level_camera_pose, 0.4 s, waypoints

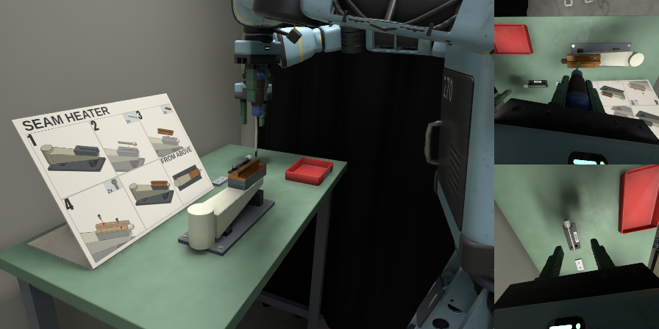R 21 228 1084, 1 100 0, 89 -1 -46, 52. L 25 107 798, -1 100 0, -66 -1 -76, 29. Base. Camera 1239, 0 33 94, 100 -1 0
R505557521501600500589499454052 L506527450499600500434499424029 B500500500

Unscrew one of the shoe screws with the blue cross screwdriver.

L508531449499600500434500424000
